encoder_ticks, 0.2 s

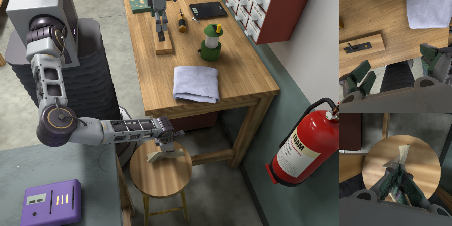R joints 12 83 -42 98 80 -54 20, 456 -530 733, 13 8 -99, -13 -99 -9, 2. L joints 105 11 -86 87 104 -97 77, 500 -89 1140, 0 0 -100, 0 -100 0, 112. Torso joints 346. Camera 329 -1107 1798, 13 60 -79, 98 -21 1
2182,2987,1574,3160,2963,1437,2281,2,3244,2174,1068,3039,3237,940,2929,112,346

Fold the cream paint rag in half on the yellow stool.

2201,2928,1577,3074,2958,1432,2179,0,3244,2174,1068,3038,3237,940,2929,112,346
